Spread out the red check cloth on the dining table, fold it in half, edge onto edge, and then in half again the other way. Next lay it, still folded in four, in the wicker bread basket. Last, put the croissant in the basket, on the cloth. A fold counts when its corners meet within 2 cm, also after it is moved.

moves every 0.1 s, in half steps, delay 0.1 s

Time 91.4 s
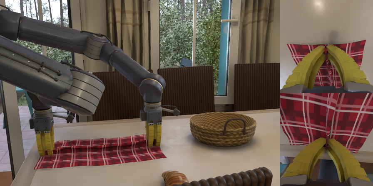C513 R412613491500600500516500401002e463540422 L513613506501600500515500401002e453518558

R500502500
hold
hold
R501492498 L498490499
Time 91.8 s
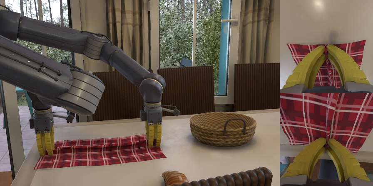C513 R412613491500600500516500401001e463540422 L513613506501600500515500401002e453518558

R504476498 L498474499
R505452496 L498450496
R505432496 L496432492
R507420493 L498418489
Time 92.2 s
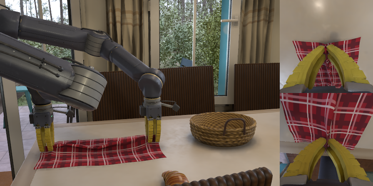C513 R413605490500600500515500401001e466534422 L512605506501600500515500401001e454512561

R508416488 L497416486
R507418478 L500418478
R506422470 L504422469501500503500
R507430461 L508428460
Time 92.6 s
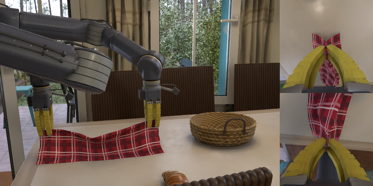C513 R414590487500600501516501401001e469526421 L512590502501600500515500401001e455504562

R506436458 L509436458
R503452466 L506452466
R503468478 L505468479
R501486488 L502486489
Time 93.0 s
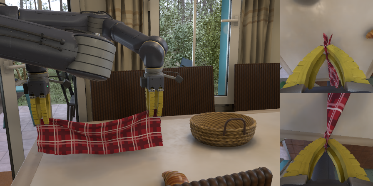C513 R415578479500600501516501401001e473517415 L513578495500600500515500401001e458495557

hold
L500500500
hold
hold
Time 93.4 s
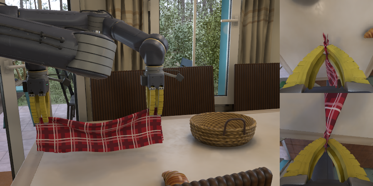C513 R415577478500600500516500401001e473516414 L514577494500600500515500401001e458494556

hold
hold
hold
hold
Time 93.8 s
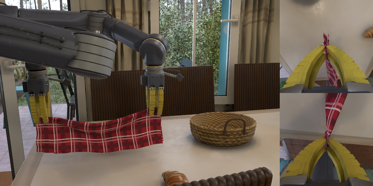C513 R415577478500600500516500401001e473516414 L514577494500600500515500401001e458494556

hold
hold
hold
hold
